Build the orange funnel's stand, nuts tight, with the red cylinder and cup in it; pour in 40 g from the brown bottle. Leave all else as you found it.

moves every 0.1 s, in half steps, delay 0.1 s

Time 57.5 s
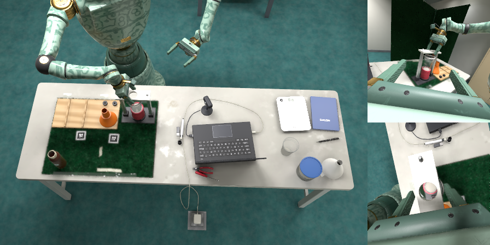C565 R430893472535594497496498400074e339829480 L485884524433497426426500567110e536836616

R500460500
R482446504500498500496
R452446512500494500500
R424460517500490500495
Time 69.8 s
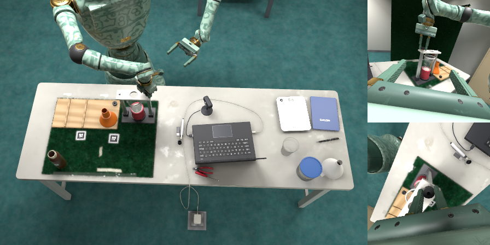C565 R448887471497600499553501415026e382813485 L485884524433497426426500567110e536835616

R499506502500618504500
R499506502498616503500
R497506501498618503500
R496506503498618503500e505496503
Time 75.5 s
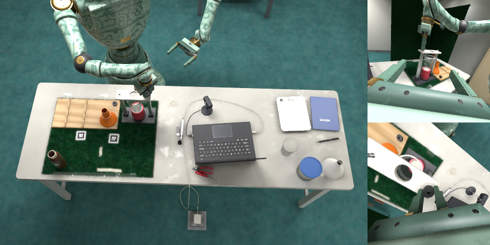C565 R448887471496600501585503553026e380835485 L485884524433497426426500567110e536835616

R498500499496616503500
R497500501495616504500
R497500501495616504500
R497500501497618505500
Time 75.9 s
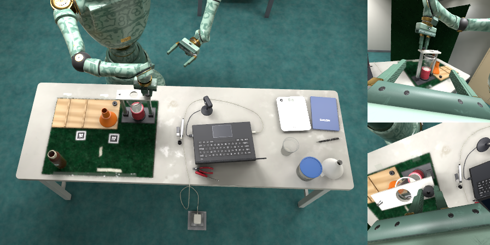C565 R448887471497600500594503467026e379830484 L485884524433497426426500567110e536835616

R499500502498618503500
R499500502498616503500
R499500502498616503500
R499500502498616503500e506468501
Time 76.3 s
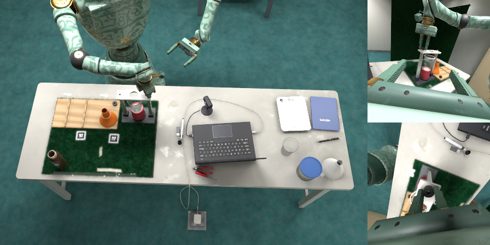C565 R448887471497600500533501406026e379824484 L485884524433497426426500567110e536835616

R497500501498618503500
R497502501498618503500
R499502502498616503500
R499502502498616503500
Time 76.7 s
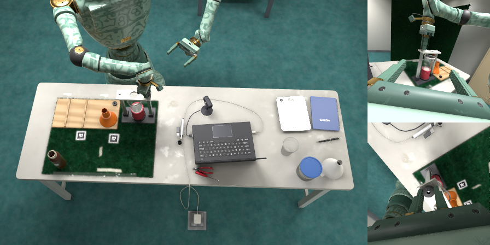C565 R448887471496600500447498415026e381818484 L485884524433497426426500567110e536836616

R498502499496618503500
R498502499495618504500
R497502501495616504500e513466510
R497502501495616504500
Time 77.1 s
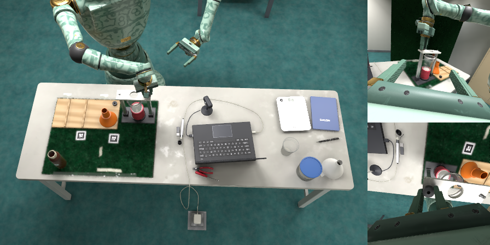C565 R449887471497600500401497488026e382812485 L485884524433497426426500567110e536835616

R497504501497616505500
R497504501497616505500
R496504500497608505500
R496504503498566503500
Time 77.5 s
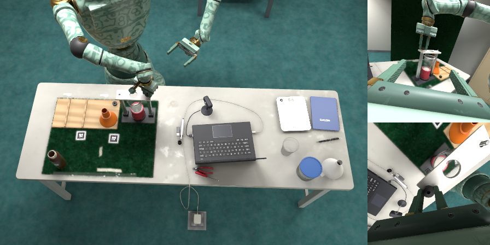C565 R449886471497600500428498569026e385806487 L485884524433497426426500567110e536835616

R496504503501524503500
R497504501501504503500
hold
R499504502501498503510
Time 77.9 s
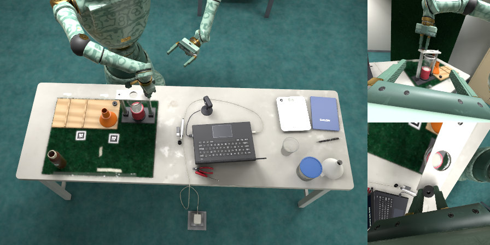C565 R448886471497600500444499583026e385805488 L485884524433497426426500567110e536835616

hold
hold
R499498502
R499498502500490500500
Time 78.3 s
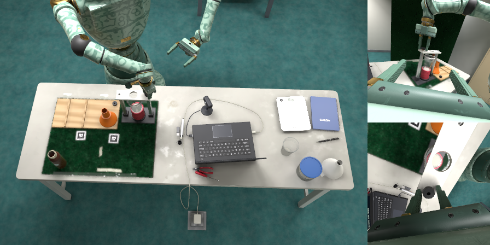C565 R448887471496600500443498582036e385806488 L485884524433497426426500567110e536835616

R499498502501450498500e497506496
R499498502503406499500
R500498500503386499500
R500498500504384497500
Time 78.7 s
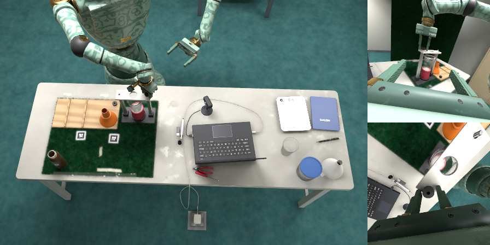C565 R448887471496600500417497556036e384807487 L485884524433497426426500567110e536835616

R500498500504382497500
R498498499503382499500
R500500500503382499500
R500500500503382499500e495522497
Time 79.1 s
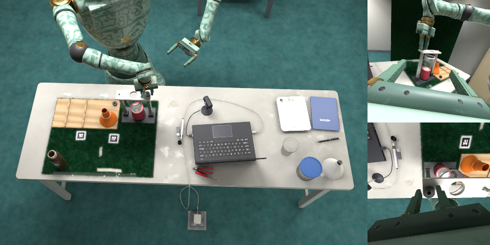C565 R448887471496600500409496459036e381816485 L485884524433497426426500567110e536835616

R498500499503384499500
R499498502503384499500
R499498502504384497500
R500498500504384497500
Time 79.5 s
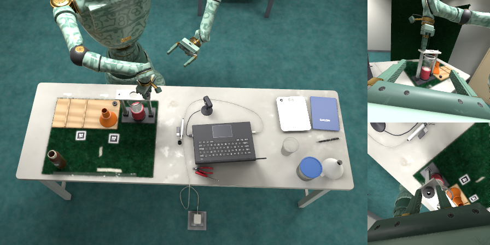C565 R448887471496600500475499403036e380822484 L485884524433497426426500567110e536835616

R500500500503382499500
R500500500501382498500
R499500502501384498500
R498500499503384499500
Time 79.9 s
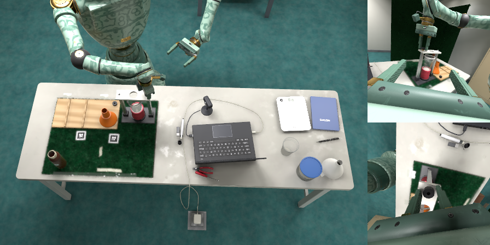C565 R448887471496600500560502420036e379828484 L485884524433497426426500567110e536835616

R498498499503384499500
R500498500503382499500
R500500500503382499500e498518503
R500500500502382497500
